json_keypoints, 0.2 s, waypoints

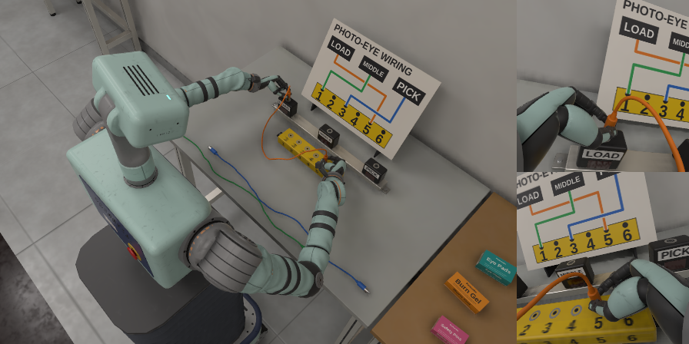R 580 -68 58, 23 83 -50, 95 -30 -6, 2, tips 13 29 104, 14 50 105, 5 37 52. L 666 201 103, 25 -82 -51, -96 -29 1, 1, tips 14 -31 103, 14 -51 106, 5 -38 52. Base. Camera -157 -516 1212, 39 41 -83, 73 -69 0
{"right": {"points": [553.0, -167.9, 118.7, 570.0, -64.7, 58.9, 590.5, -71.1, 57.6], "thumb": [13.2, 29.4, 103.8], "index": [14.4, 49.7, 104.7], "middle": [5.4, 37.4, 52.3]}, "left": {"points": [636.3, 299.3, 164.3, 655.9, 197.6, 102.8, 675.9, 203.7, 102.7], "thumb": [14.3, -31.0, 103.4], "index": [13.9, -51.0, 105.9], "middle": [5.3, -38.0, 52.4]}, "base": [0.0, 0.0, 0.000]}

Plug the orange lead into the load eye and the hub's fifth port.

{"right": {"points": [553.3, -167.5, 109.6, 570.7, -64.9, 48.9, 589.8, -70.8, 47.7], "thumb": [16.2, 54.6, 91.8], "index": [17.9, 24.2, 91.7], "middle": [5.4, 37.5, 52.3]}, "left": {"points": [637.1, 298.8, 155.4, 656.3, 197.8, 92.8, 675.5, 203.5, 92.7], "thumb": [16.2, -55.9, 91.4], "index": [18.3, -22.4, 91.4], "middle": [5.2, -38.0, 53.1]}, "base": [0.9, 0.2, -0.001]}
